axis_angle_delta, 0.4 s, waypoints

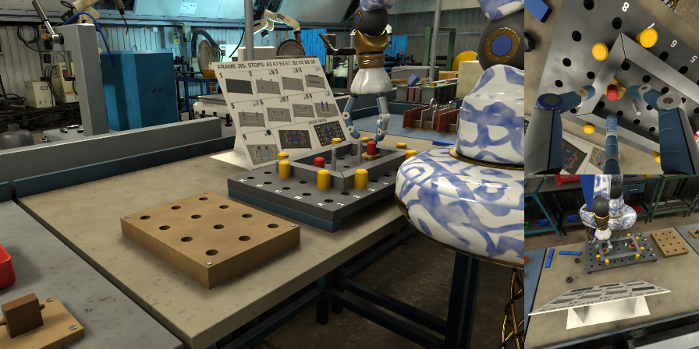R 188 -324 103, -6 0 -100, 70 71 -4, 53, tips 0 -36 147, 30 17 147, -29 17 146. Base. Camera 432 638 298, 2 -96 -29, -100 -1 -2

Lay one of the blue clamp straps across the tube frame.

position: -12.3 -8.8 0.7; rotation: -0.09 -0.68 -0.73 2.0; gripper: 7.4; thumb: 0.0 -0.9 0.0; index: 0.9 0.5 0.0; middle: -0.9 0.5 0.0
base: 0.0 0.0 0.0
